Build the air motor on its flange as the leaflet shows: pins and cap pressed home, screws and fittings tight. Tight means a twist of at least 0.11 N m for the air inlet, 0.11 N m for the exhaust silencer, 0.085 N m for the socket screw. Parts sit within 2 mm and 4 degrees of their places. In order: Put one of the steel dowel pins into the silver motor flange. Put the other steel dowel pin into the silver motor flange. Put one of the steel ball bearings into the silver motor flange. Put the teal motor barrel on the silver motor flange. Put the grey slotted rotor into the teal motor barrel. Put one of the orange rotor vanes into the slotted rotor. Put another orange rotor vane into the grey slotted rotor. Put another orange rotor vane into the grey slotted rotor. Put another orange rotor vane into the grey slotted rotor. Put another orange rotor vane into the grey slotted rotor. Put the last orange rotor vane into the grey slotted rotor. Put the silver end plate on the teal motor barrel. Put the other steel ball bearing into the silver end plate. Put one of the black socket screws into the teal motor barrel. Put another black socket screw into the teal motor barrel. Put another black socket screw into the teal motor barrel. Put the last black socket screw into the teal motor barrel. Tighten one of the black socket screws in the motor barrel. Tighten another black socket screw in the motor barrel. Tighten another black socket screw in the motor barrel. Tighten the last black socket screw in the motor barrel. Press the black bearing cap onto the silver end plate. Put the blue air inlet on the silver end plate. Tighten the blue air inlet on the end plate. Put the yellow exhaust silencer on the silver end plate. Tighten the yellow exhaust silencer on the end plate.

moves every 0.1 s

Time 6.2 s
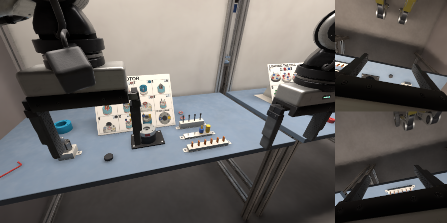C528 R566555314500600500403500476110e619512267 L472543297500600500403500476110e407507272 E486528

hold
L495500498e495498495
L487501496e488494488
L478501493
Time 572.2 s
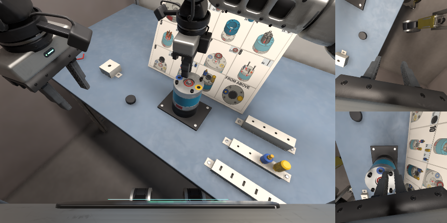C558 R512576330502600501539499592016e577531303 L448563298500600500464500407050e381514272 E500557

hold
hold
R500500500500500500484
hold
hold
hold
hold
hold
hold
hold
hold
hold
R500500500
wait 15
R500500500500502500500
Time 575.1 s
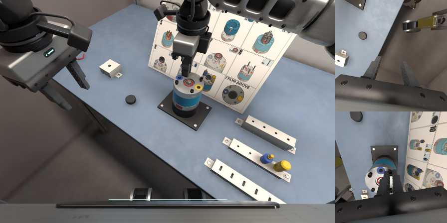C558 R511576330502600501538499592008e577531303 L448563298500600500464500407050e381514272 E500557

R500500500500507500500
R500500500500510500500
R500500500500509500500
R500500500500507500500
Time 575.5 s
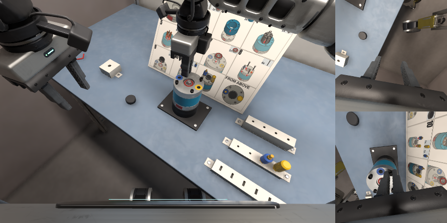C558 R511576330502600500548499587009e577531303 L448563298500600500464500407050e381514272 E500557

R500500500500505500500
R500500500500504500500
R500500500500504500500
R500500500500504500500
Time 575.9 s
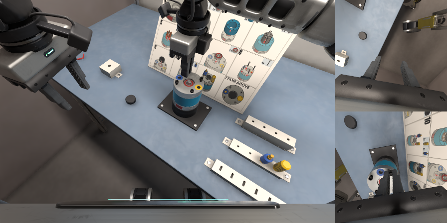C558 R512576330502600500554499584009e577531303 L448563298500600500464500407050e381514272 E500557

R500500500500504500500
R500500500500504500500
R500500500500504500500
R500500500500499500500
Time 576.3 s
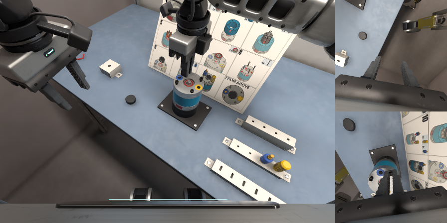C558 R512576330502600500559499581009e577531303 L448563298500600500464500407050e381514272 E500557

R500500500500497500500
hold
hold
hold
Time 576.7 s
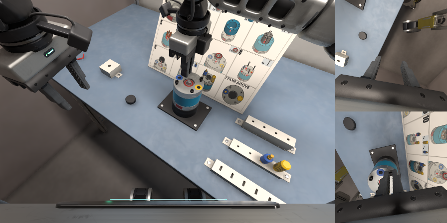C558 R512576330502600500556499583009e577531303 L448563298500600500464500407050e381514272 E500557

R500500500500500500514
R500500500500500500508
hold
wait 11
R500498501500500500503
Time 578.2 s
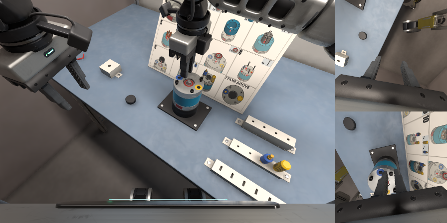C558 R512576330502600500556499583017e577531303 L448563298500600500464500407050e381514272 E500557

R500495501
R500491500500500501500
R501489499
R506490495500497501500
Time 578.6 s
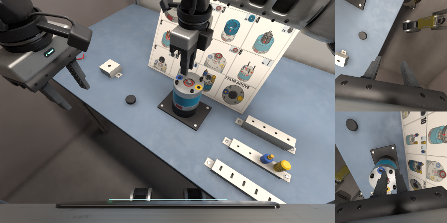C558 R512572330501600500556500583020e577530303 L448563298500600500464500407050e381514272 E500557

R511493491500495501500
R513496489500494500500
R514499489500493500500
R514501490500493500500
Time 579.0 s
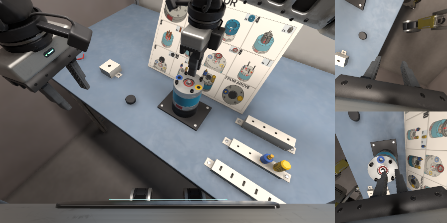C557 R521571330500600500550500587020e587530304 L451564303500600500463500407050e384514278 E500557

R514502491499494500500
R510506493499496500500
R505510496
R502510498
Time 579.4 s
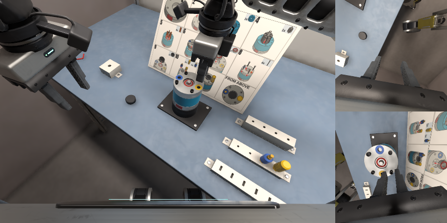C557 R525574327500600500544500590020e591531301 L451564303500600500463500407050e384514278 E500557

R501507500
R500503501
hold
hold
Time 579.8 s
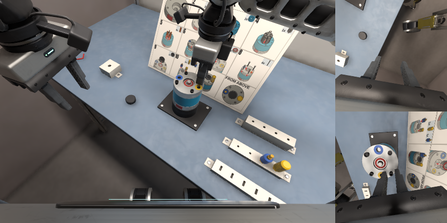C558 R521575322500600500543500590020e588532298 L448563298500600500464500407050e381514272 E500557

hold
R500500500500500500496
hold
R500500500500500500496
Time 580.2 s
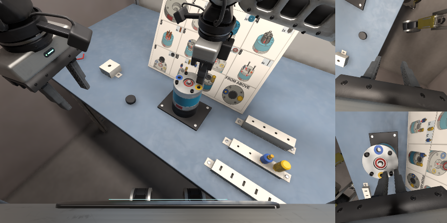C558 R521575322500600500543500590012e588532298 L448563298500600500464500407050e381514272 E500557

hold
R500500500500500500497
hold
R500500500500500500497
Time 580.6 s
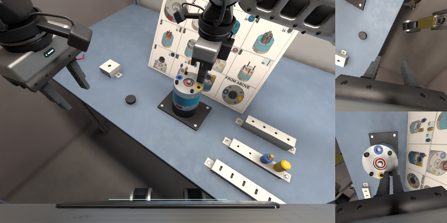C558 R522575322500600500543500590009e588532298 L448563298500600500464500407050e381514272 E500557

hold
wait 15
R500500500500503500500
R500500500500509500500
R500500500500514500500
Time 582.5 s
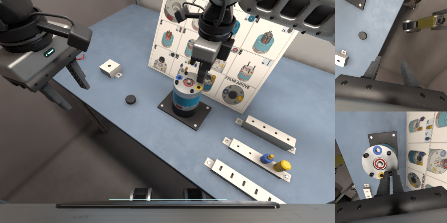C558 R522575323500600500549500587009e588532298 L448563298500600500464500407050e381514272 E500557

R500500500500515500500
R500500500500515500500
R500500500500515500500
R500500500500515500500
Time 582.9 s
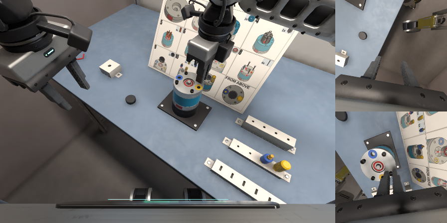C558 R522575322500600500568500574009e588532298 L448563298500600500464500407050e381514272 E500557

R500500500500515500500
R500500500500515500500
R500500500500516500500
R500500500500516500500
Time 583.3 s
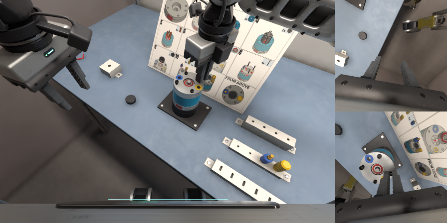C558 R522575322500600500583500556009e588532298 L448563298500600500464500407050e381514272 E500557

R500500500500515500500
R500500500500515500500
R500500500500515500500
R500500500500515500500
